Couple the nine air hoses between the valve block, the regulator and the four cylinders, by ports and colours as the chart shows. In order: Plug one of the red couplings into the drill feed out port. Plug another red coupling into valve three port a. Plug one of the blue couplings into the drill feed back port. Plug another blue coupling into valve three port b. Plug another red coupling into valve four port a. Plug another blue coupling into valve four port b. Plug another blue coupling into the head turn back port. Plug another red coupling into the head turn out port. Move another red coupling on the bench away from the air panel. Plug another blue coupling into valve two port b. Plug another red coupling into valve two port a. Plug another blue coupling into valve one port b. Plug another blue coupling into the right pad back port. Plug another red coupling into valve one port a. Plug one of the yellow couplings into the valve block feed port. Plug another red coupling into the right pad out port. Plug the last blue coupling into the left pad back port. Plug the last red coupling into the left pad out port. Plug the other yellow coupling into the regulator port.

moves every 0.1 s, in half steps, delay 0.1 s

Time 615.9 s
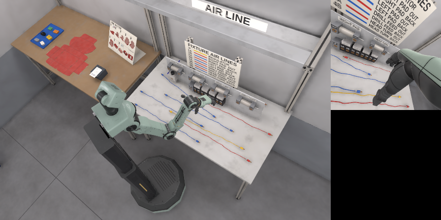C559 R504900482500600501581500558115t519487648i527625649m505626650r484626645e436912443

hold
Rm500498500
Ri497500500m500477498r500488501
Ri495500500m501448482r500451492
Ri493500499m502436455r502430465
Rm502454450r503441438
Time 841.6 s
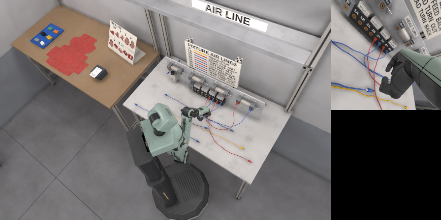C559 R505952485524595483567497574009t523536629i524576631m508552590r487549580e453948404

R486522478486472490500
R489524482488474490500
R494528487488476490500
R502538487488480492500
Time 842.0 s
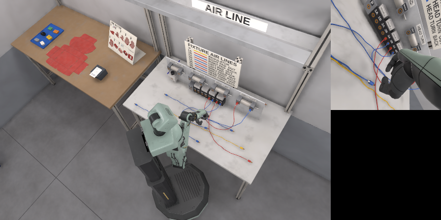C559 R503957481536591479550500587009t523536629i524576631m508552590r487549580e450948394

R510550486493486495500
R516556485497492496500
R519554482
R516544485
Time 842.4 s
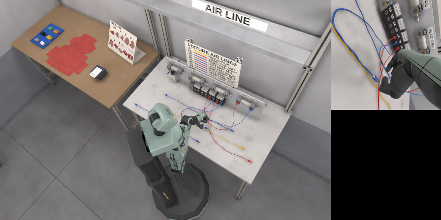C559 R505968477542588478541503591009t523536629i524576631m508552590r487549580e447948386

R511530492
R506516497
hold
hold
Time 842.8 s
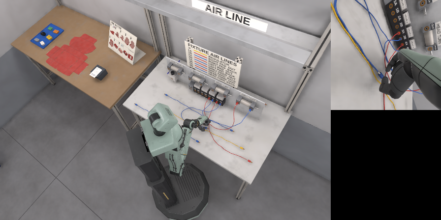C559 R508973476541588478541503591009t523536629i524576631m508552590r487549580e446947384

hold
R500504500
R502508500
R502512500
R502514502500502500500
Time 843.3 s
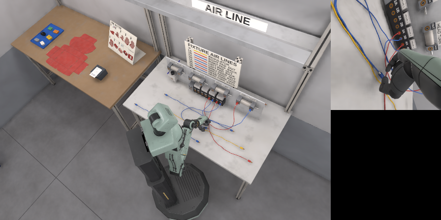C559 R508974476542588478541503591009t523536629i524576631m508552590r487549580e446947383

R502514502
R502514502
R502512500
R500510500
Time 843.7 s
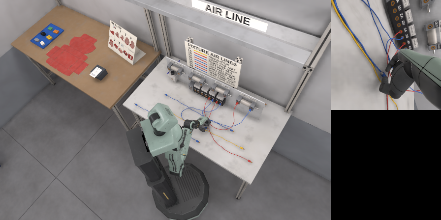C559 R508978476541588478542503591009t523536629i524576631m508552590r487549580e446947383

R500506500500502500500
hold
hold
hold
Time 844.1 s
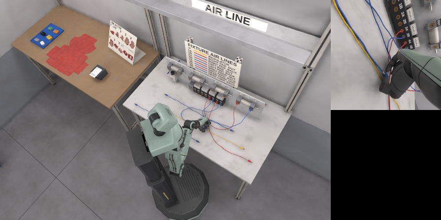C559 R508979476541588477543503590009t523536629i524576631m508552590r487549580e446947383

R500502500
R500504500
R500504500
R500506500
Rt500499500i500501500
